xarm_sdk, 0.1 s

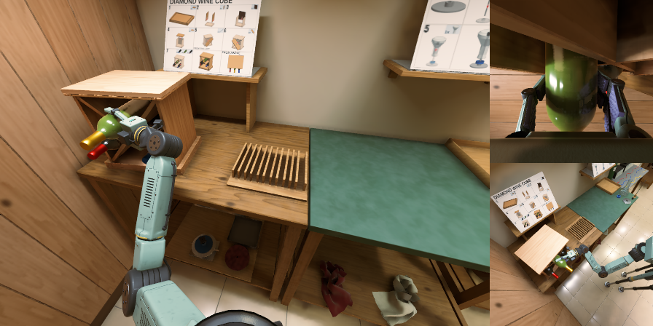R 844 349 229, 63 78 0, 0 0 -100, 72. Base. Camera 243 -9 508, 77 -9 -63, -11 -99 0
arm.set_servo_cartesian([844.2, 349.0, 228.7, -89.8, 0.0, -39.1])
arm.set_gripper_position(513)
base.move(0.0, 0.0, 0.0)

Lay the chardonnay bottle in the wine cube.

arm.set_servo_cartesian([842.5, 349.1, 232.5, -89.3, -1.0, -39.1])
arm.set_gripper_position(446)
